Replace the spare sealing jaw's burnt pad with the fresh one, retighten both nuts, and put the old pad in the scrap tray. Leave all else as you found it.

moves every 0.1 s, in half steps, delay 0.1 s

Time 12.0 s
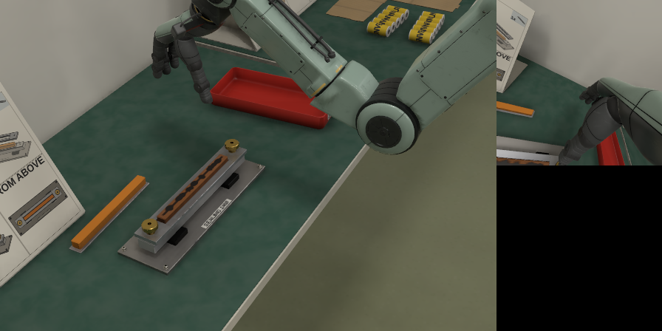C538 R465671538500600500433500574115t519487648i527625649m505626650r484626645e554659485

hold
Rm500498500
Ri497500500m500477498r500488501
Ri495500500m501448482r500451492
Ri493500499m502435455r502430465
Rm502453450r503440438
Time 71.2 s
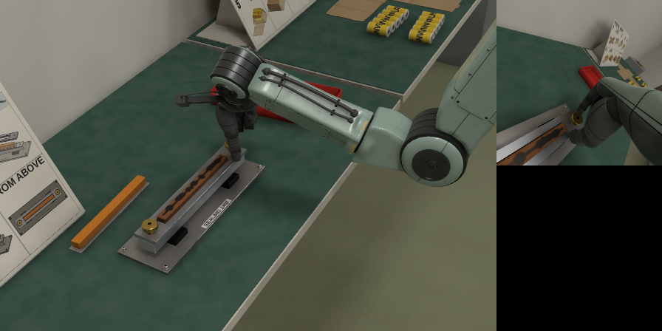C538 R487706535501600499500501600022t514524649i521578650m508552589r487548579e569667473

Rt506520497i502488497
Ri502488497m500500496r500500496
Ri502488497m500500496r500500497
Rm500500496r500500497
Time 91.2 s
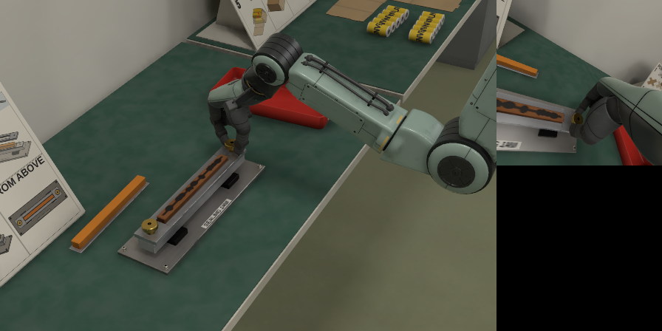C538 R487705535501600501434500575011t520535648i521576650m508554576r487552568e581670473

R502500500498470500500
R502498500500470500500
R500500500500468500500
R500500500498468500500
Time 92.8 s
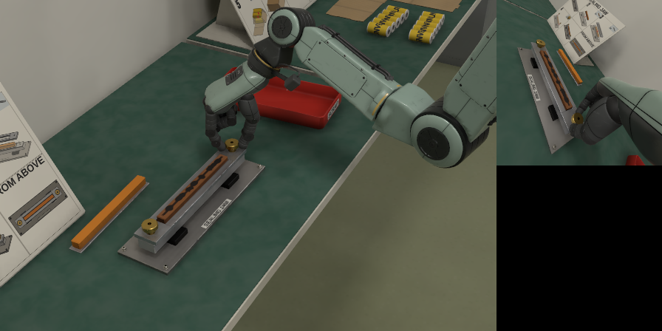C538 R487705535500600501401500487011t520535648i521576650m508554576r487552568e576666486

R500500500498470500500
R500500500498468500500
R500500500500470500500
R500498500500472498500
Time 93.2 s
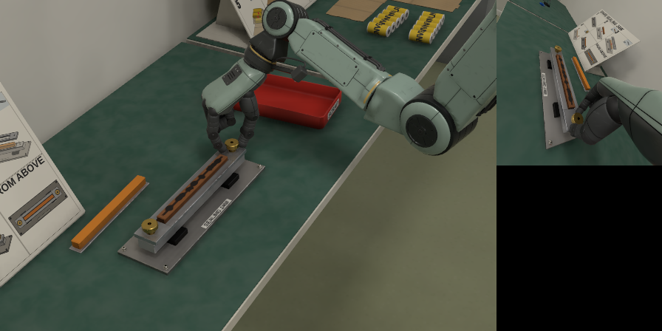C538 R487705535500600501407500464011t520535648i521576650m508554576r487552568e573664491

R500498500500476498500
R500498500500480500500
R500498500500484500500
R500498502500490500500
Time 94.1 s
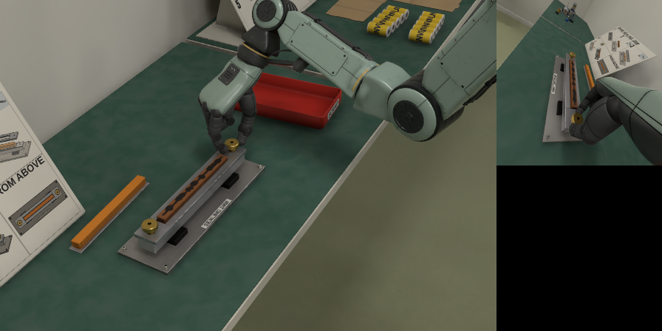C538 R487705535500600501415501447014t520533648i521578650m508554576r487552568e569661495

Rt501507498i501492498
Rt500501500i500499500
Rt500499500i500501500
hold
Rt500499500i500501500
Ri500501500
Rt500496500i499504500
Rt500494500i499506500m500499506r500498505
Ri499506500m500498509r500497508
Rt499497500m500498509r500497508
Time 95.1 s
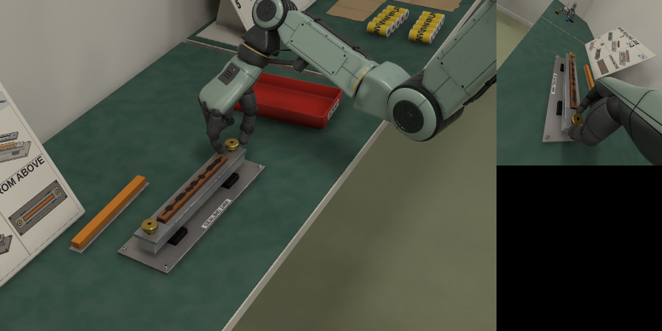C538 R487705535500600501415501447021t520528648i520582650m508553581r487550572e569661495

R500500500i499504500m500498505r500499506
Ri499504500m500499504r500500504
R500500500498504500500m500500503r500500503
R500500500500510500500i499503500
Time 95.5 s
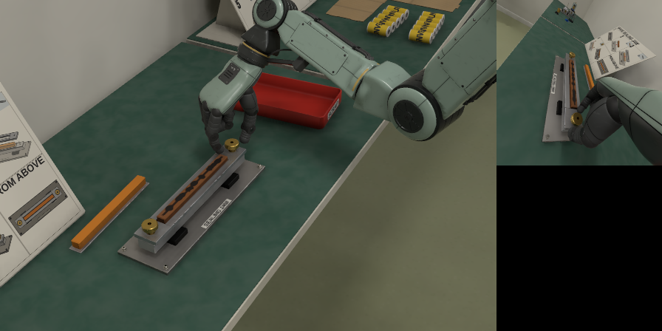C538 R487704535500600500415500448022t519527648i520586650m508551587r487549579e569661495

R500500498500520500500m500501502
R500500498500530500500i500500501
R502498502500540500500i500499500
R502498500500550500500i500498500
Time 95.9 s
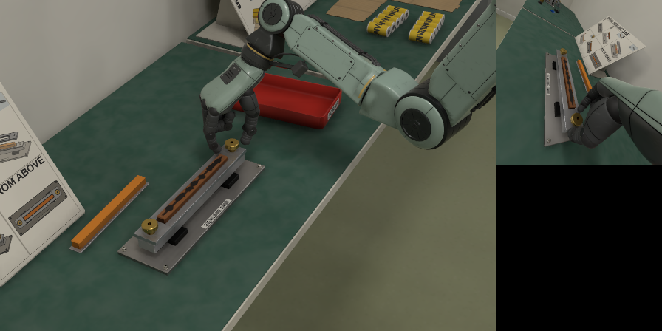C538 R487704535501600500405500468024t519527648i519587650m508552589r487549579e573664491

R500500500502556500500
R498500498502556500500
R498500498502558500500
R500500500502558500500
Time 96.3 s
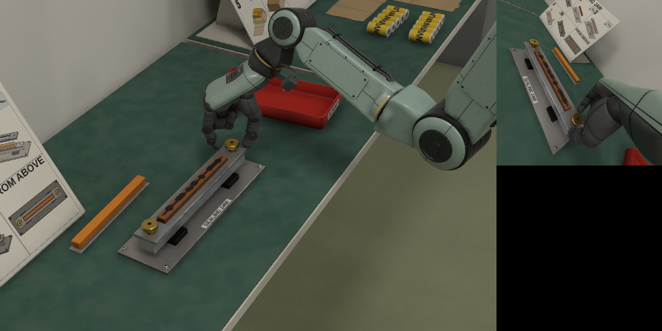C538 R487704535501600500401501512023t519527648i519586650m508552589r487549579e579668482

R500500500502558500500m499501501
R500500500502558500500
R500502500502558500500
R500502498502558500500
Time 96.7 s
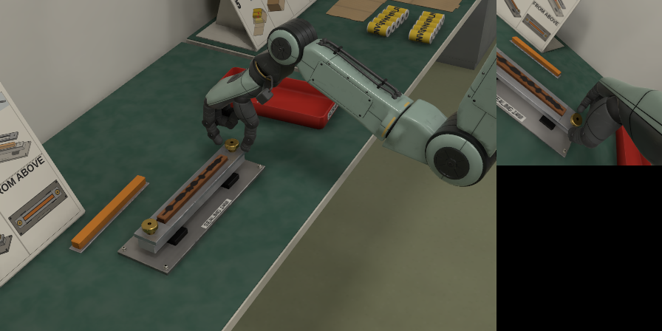C538 R487704535501600500416501554024t519527648i519586650m508552590r487549579e582670475

R498500498502558500500
R498500500500558500500
R500502500500558500500
R500504500502558498500
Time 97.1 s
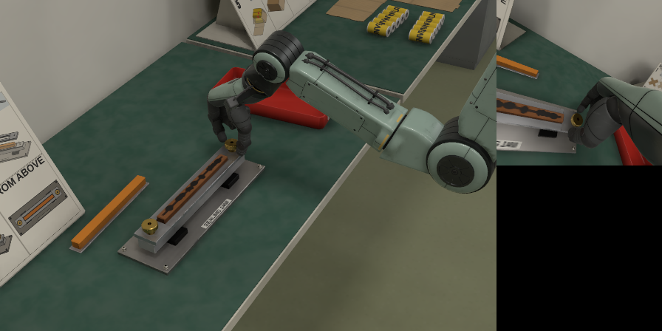C538 R487705535500600500448500585024t519527648i520586650m508552590r487549579e580670473

R500502500502554498500
R500502500500546498500
R500502500500538498500
R500502498500528500500
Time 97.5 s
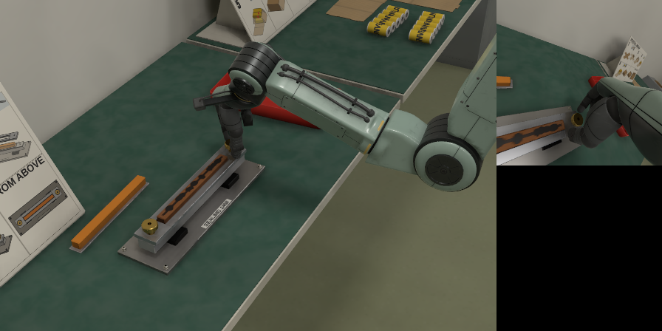C538 R487705535500600500481500598024t519527648i520586650m508552590r487549579e574668473

R500500500500518500500
hold
R500500500500502498500
hold
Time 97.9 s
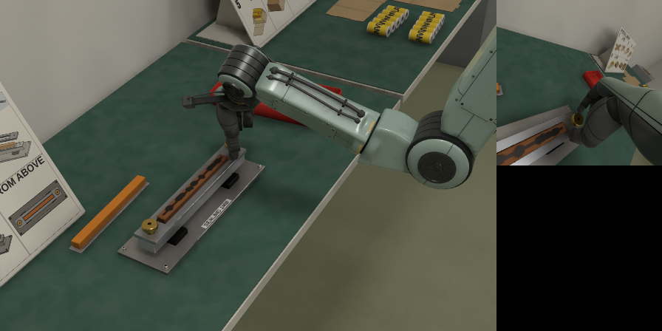C538 R487705535500600500490500599024t519527648i520586650m508552590r487549579e572667473

Rt500502500i500497500
Rt500501500i500498500
Rt501505499i501494499m500500498r500500499
Rt501511498i501488498m500500496r500500496
Rt501514497i502485497
Rt499497501i499502501m500500502r500500502
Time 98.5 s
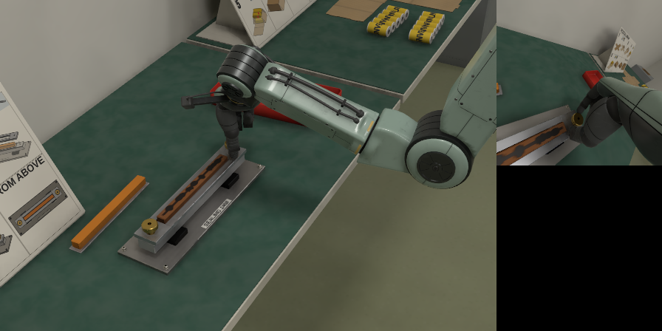C538 R487705535501600500490500599013t520533647i521578649m508552587r487549577e572667473

Rt500499501i500501501m500500503r500500503
Rt500505499i500495499m500500499r500500499
R500500500t501514497i502486496m500500496
Rt501514497i502487496r500500496
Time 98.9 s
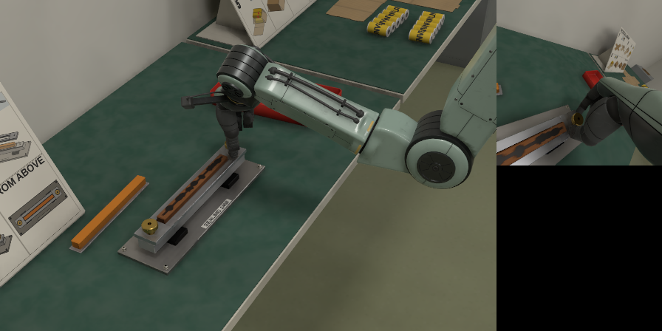C538 R487705535501600500490500599012t520533648i521577649m508552587r487549577e572667473

Rt500511498i501491498m500500496r500500497
Ri501491498m500500496r500500497
Ri501490498r500500497
Rt501512497i502488497m500500496r500501497
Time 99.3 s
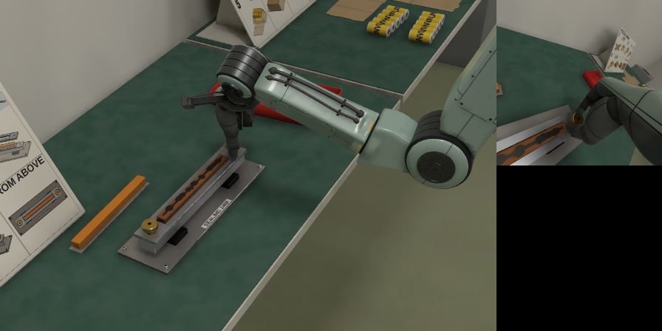C538 R487705535501600500490500599011t520535648i521577649m508552582r487549573e572667473

hold
R500500500500498500500t501513497i502487497m500500496r500501497
R500500500500494500500m500501497r500501497
R500500500500490500500t501514496i502487496
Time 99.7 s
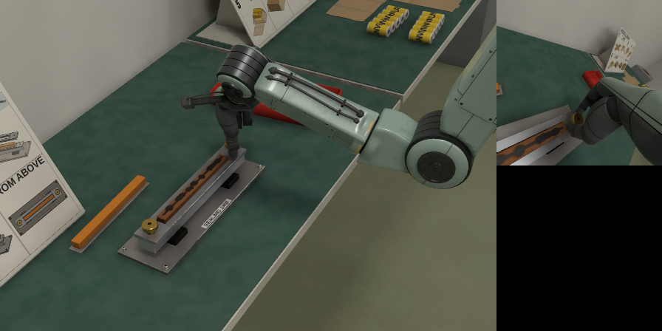C538 R487705535501600501489500599011t520535648i521576650m508552578r487550570e572668473

R500502500500486500500m500502499r500502498
R500502500500482500500
R500500500498476500500
R500500500498472500500
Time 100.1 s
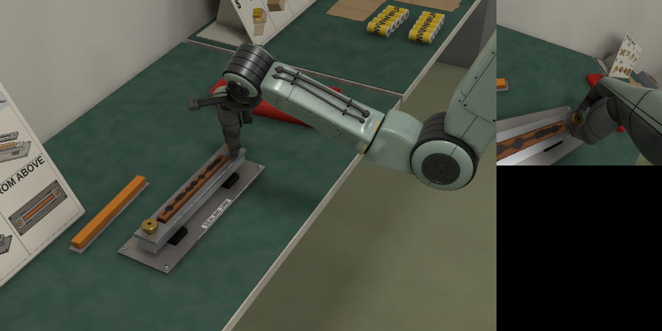C538 R487705535501600501477500597011t520535648i521576650m508554576r487552567e575669473

R500500500500470502500
R500500500500470502500
R500500500500468500500
R500500500500468500500
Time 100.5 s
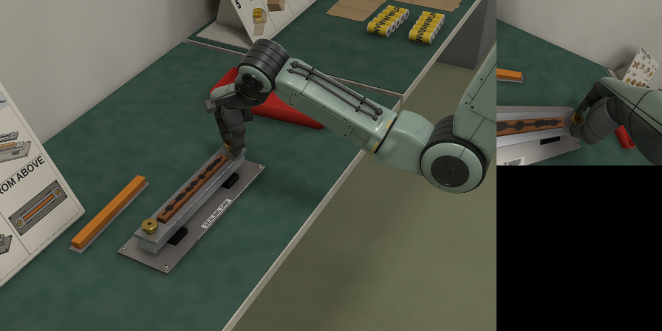C538 R487705535501600500455500589011t520535648i521576649m508554576r487552567e579670472

R500500500500468500500
R500500500500468500500
R500500500500468500500
R500500500498470502500
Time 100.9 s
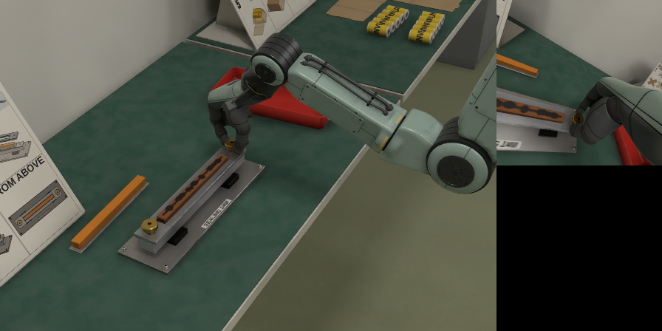C538 R487705535501600501434500575011t520535648i521576649m508554576r487552567e581670473

R500500500498470502500
R500500500500468500500
R500498502500468500500
R500498502500468500500
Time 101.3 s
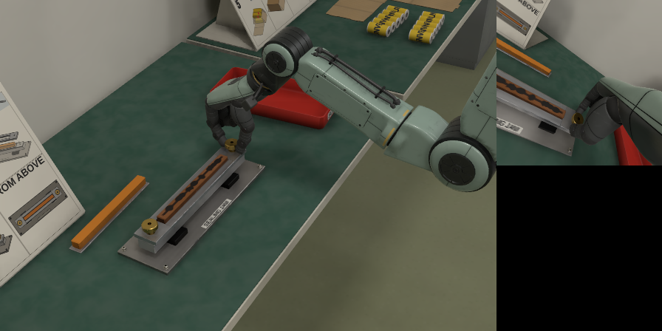C538 R487705535501600501418500557011t520535648i521576649m508554576r487552567e582670475

R500500502500468500500
R500498500498468500500
R500498500498468500500
R500500502500470500500
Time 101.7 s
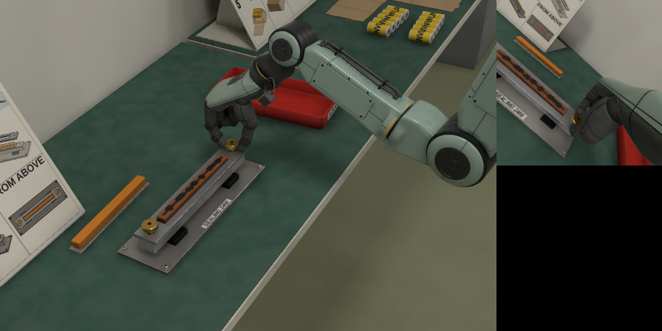C538 R487705535501600501406500535011t520535648i521576649m508554576r487552567e581669478

R500500500500470500500
R500500500498468500500
R500500500498468500500t501511497i501489497
R502500500500468500500
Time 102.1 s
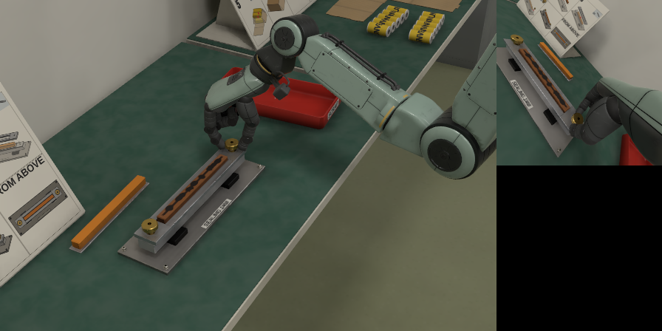C538 R487705535500600501401500511011t520535648i521576649m508554576r487552567e579668482

R502498500500468500500
R500498500498468500500t501513497i502487497
R500500500498468498500
R502500502500470498500
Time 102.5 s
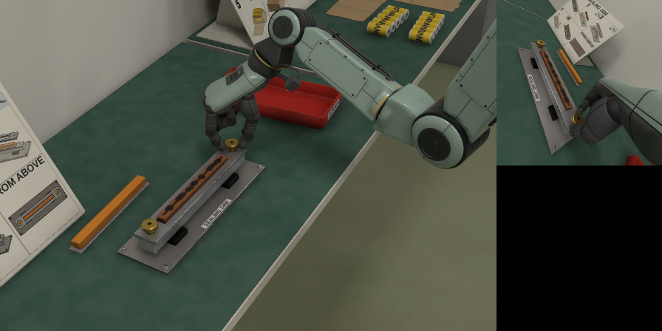C538 R487705535500600500401500487012t520535648i521576650m508554576r487552567e576666487

R502498500500470500500
R502500500498470500500i502485496
R500500500498470500500
R500498500500474500500
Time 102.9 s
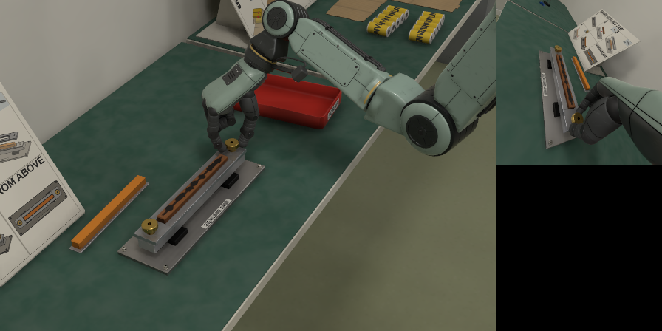C538 R487705535500600500407500464011t521535648i521577650m508554576r487552567e572663492

R502498500500478498500
R502498500500482498500
R500498500500488500500
R500498502500492500500
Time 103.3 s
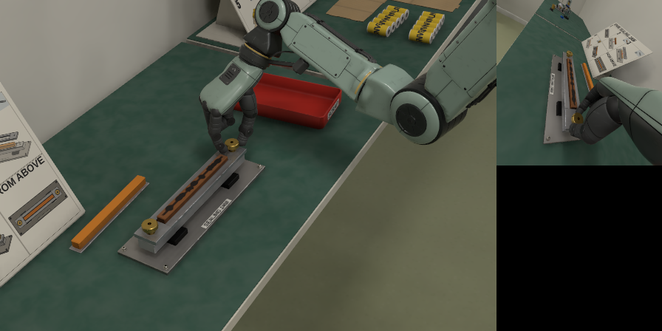C538 R487705535500600501414501449011t520535648i521577650m508554576r487552567e570661495

hold
hold
hold
R502498500t500512497i502487496
hold
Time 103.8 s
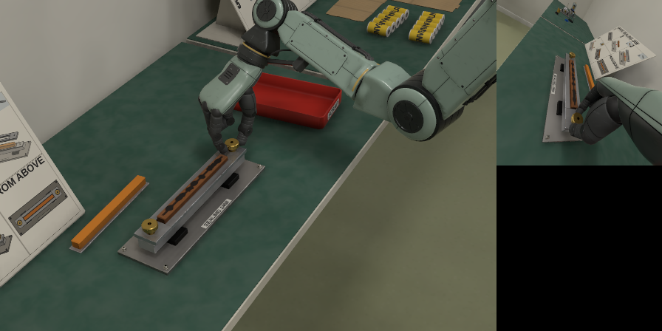C538 R487705535500600501415500447011t520535648i521577650m508554576r487552567e569661495

Rt500513496i503485495
hold
hold
Rt500508498i501491497
Rt501501500i500499500
